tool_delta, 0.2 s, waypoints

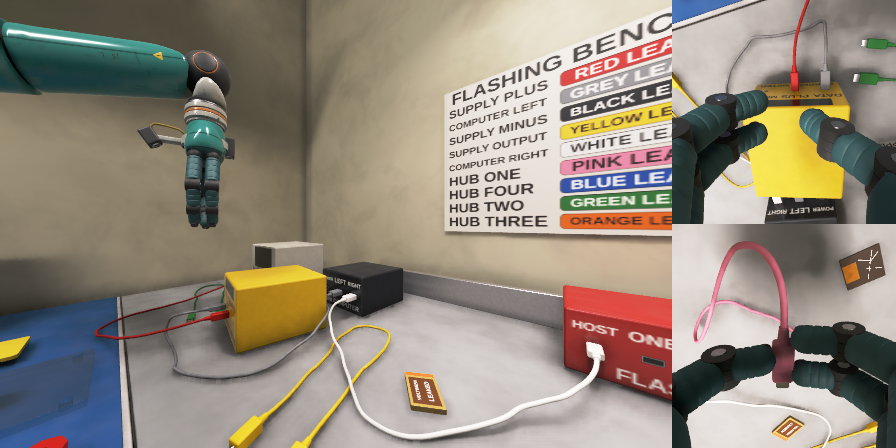R 218 53 37, 0 100 0, -86 0 -51, 8, tips 0 -14 129, 12 12 130, -12 11 130. L -207 -11 353, 3 100 -8, -44 9 89, 20, tips 0 19 145, 12 -18 146, -12 -18 146. Base. Head 36 0. Camera 189, 0 0 100, 100 0 0

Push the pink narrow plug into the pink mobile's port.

R516481497500500519492t500506497i500493496m500495498 L500500499500500500501t500501500i500500500m500500500 B500500500 E500500
